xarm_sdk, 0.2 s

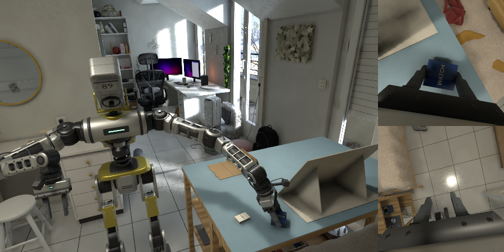R 397 -242 149, 32 0 -95, 0 -100 0, 45. L 581 583 24, 29 35 -89, 77 -64 0, 66. Base. Camera 1209 48 724, -90 26 -35, 29 95 -6
right.set_servo_cartesian([397.2, -242.3, 148.8, 179.9, -18.8, -0.1])
right.set_gripper_position(350)
left.set_servo_cartesian([581.4, 582.8, 23.9, -179.8, -27.2, 49.9])
left.set_gripper_position(507)
base.move(0.0, 0.0, 0.0)

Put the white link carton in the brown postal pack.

right.set_servo_cartesian([396.9, -242.5, 149.0, 179.9, -18.9, -0.1])
left.set_servo_cartesian([576.5, 577.0, 70.3, -180.0, -27.4, 49.9])
left.set_gripper_position(461)
base.move(-0.2, 0.0, 0.0)
